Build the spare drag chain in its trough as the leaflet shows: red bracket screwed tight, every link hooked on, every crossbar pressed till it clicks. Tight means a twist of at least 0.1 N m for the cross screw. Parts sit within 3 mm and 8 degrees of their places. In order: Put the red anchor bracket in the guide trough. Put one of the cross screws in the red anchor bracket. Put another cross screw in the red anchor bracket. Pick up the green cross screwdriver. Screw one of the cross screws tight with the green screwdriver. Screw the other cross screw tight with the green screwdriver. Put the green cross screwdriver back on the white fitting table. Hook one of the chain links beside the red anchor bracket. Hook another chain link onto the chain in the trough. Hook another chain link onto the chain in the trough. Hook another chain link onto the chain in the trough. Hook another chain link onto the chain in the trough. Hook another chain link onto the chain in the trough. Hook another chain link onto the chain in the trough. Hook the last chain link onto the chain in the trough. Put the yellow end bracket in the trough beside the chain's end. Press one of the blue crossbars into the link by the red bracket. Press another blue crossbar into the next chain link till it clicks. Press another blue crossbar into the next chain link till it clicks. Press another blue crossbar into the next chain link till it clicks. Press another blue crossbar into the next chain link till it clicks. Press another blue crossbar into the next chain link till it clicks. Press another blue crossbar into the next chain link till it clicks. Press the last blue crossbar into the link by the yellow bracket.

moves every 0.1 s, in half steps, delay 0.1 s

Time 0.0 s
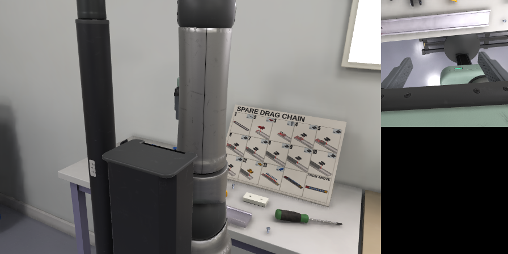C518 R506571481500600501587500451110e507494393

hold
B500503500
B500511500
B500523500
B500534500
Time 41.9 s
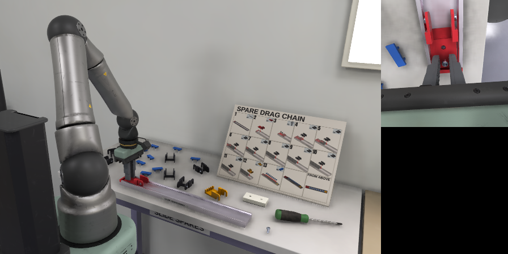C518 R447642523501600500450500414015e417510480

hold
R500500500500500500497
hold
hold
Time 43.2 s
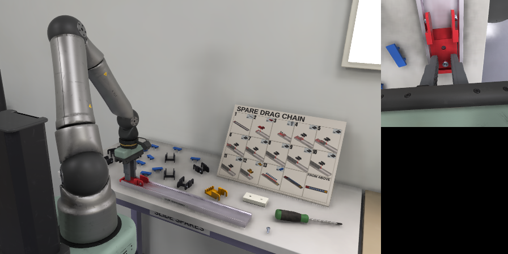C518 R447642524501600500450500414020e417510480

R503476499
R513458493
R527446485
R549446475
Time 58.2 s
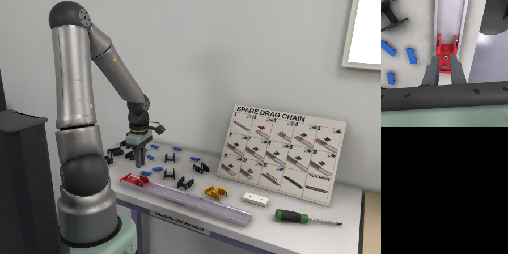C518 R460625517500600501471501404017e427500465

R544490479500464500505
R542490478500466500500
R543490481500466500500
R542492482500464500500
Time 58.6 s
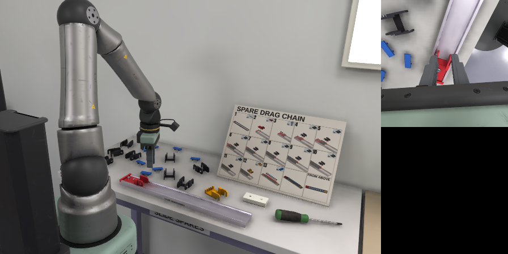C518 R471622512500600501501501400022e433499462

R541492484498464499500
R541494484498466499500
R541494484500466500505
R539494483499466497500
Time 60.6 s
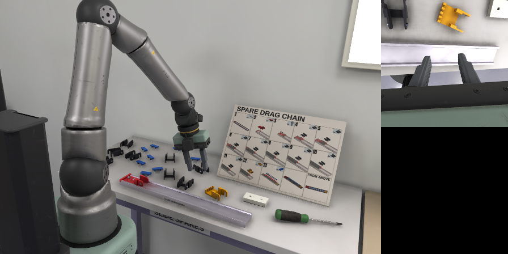C518 R512618495525597496593475474048e445498459

R534498485490468490500
R536496486487468490500
R538496485487470490504
R539498488487470490500
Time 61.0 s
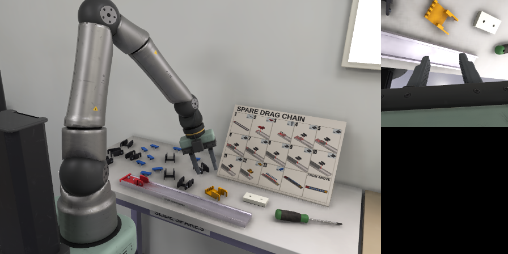C518 R521617491534594495594466503052e446499460

R537500487485470489500
R536500486485470489500
R534498485484470488500
R534498485484472488500
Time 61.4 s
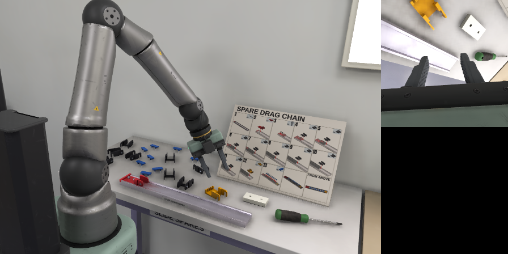C518 R529616488543590493587461529052e447500463

R535498487484472488500
R536498486483472490500
R537500484481472489500
R539502483481472489500
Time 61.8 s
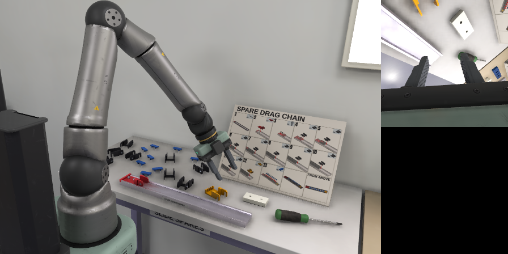C518 R536616485550586492577460549052e448502467

R540504486481472489500
R541506484481474489500
R538506485479474488500
R538506485478474490500
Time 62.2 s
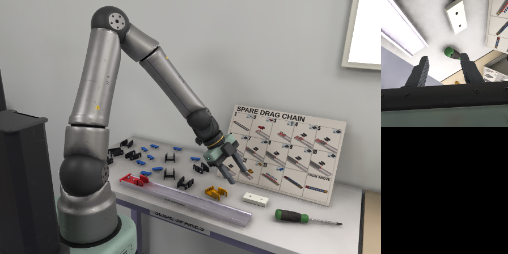C518 R546617482560579491559464572052e449506476

R540506486478476490500
R544506483476478489500
R543508485476476489500
R545510486476476489500
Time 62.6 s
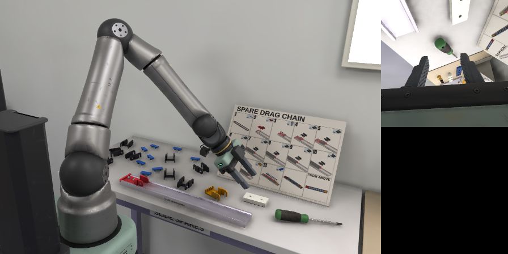C518 R555619478568573489541475587052e448517492

R547512483475478488500e498592593
R549516482475478488500
R553522479475480488500
R558532478475482488500
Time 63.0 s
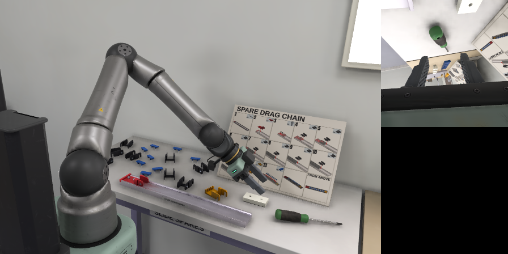C518 R564622475574566488526488596052e450539512

R558540478478484490500
R554548482486490492500
R545550486495496493500
R529538493
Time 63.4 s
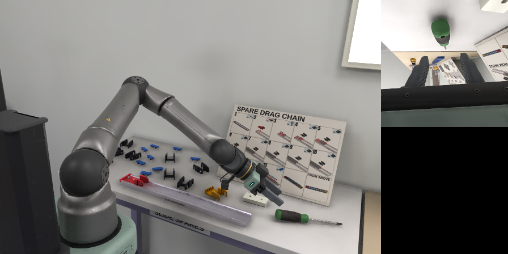C518 R577631471580559487516500599052e459565521

R514524496
R505512498
R503506499
hold
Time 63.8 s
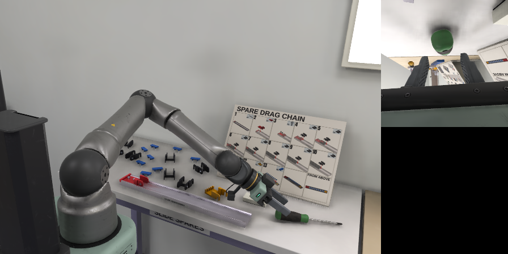C518 R580636470581558487516500599052e461570522

hold
hold
R503500499
R503504499
R504508500500500500503
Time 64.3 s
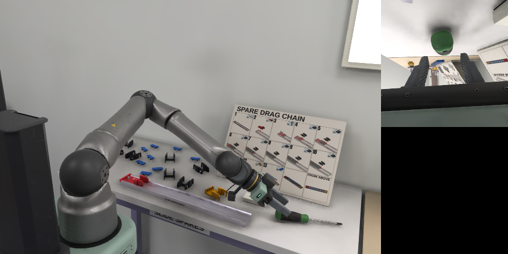C518 R580637470581558487516499599052e462570522

R507510499
R508510498500500500496
R505510498
R504508500
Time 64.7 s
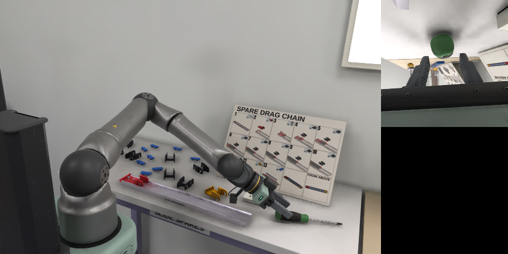C518 R582639470581558487516499599050e463572522

R504508500
R506510501
R506510501
R507510499500500500497
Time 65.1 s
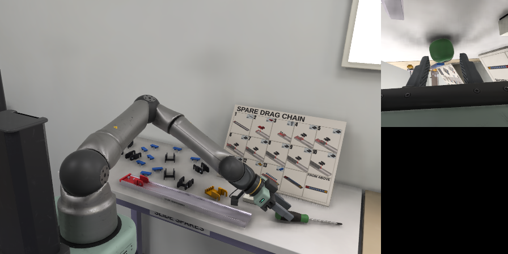C518 R583641470581558487516499599050e464574522

R505510498
R505510498
R505510498
R505508498
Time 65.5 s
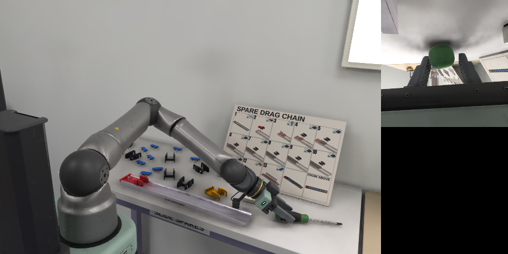C518 R584643469581558487516499599047e466576522

R504506500
hold
R502502501
hold
